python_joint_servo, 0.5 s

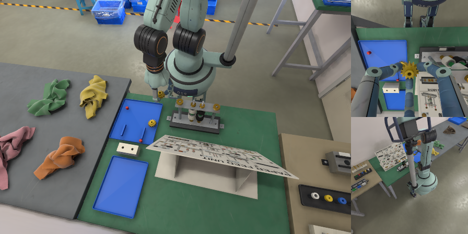R joints 19 -17 137 4 49 -80, 234 -83 930, 0 -1 -100, 51 86 -1, 35, tips 0 -25 147, 22 13 146, -22 12 146. Torso joints 155. Base. Camera 626 71 1484, -47 -11 -88, -18 98 -3
arm.servo_j([0.333, -0.300, 2.391, 0.069, 0.859, -1.405])
arm.gripper.move(0.035)
arm.move_thumb(0.000, -0.025, 0.147)
arm.move_index(0.022, 0.013, 0.146)
arm.move_middle(-0.022, 0.012, 0.146)
torso.move(0.155)
base.move(0.000, 0.000, 0.000)

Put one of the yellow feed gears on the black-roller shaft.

arm.servo_j([-0.098, -0.350, 2.278, -0.023, 1.017, -0.932])
arm.gripper.move(0.020)
arm.move_thumb(0.000, -0.017, 0.144)
arm.move_index(0.012, 0.006, 0.142)
arm.move_middle(-0.012, 0.007, 0.142)
